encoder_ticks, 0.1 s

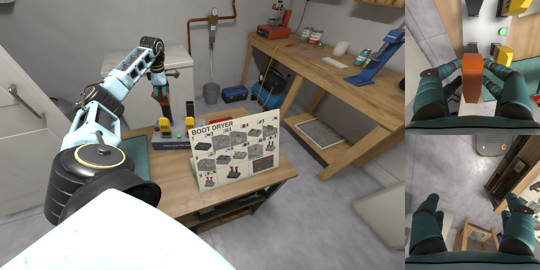R joints -11 131 25 120 -50 78 129, 382 -259 383, 0 0 -100, 0 100 0, 112, tips 19 -66 131, 19 66 131, -19 66 131, -19 -66 131. L joints 51 71 -29 62 -113 104 -153, 442 610 261, 0 1 -100, -70 -71 -1, 30, tips 19 23 130, 19 -23 130, -19 -23 131, -19 22 131. Torso joints 776. Base. Head 42 48. Camera 112 54 674, 49 45 -75, 67 -74 0
1926,3542,2334,3411,1484,2941,3516,112,19,-66,131,19,66,131,-19,66,131,-19,-66,131,2625,2855,1717,2759,767,3230,310,30,19,23,130,19,-23,130,-19,-23,131,-19,22,131,776,0,0,2048,2527,2595

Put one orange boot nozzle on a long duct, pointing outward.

1926,3542,2334,3411,1484,2941,3516,112,19,-66,131,19,66,131,-19,66,131,-19,-66,131,2610,2857,1717,2760,773,3217,312,15,19,15,128,19,-8,125,-19,-8,126,-19,7,125,776,0,0,2048,2526,2595
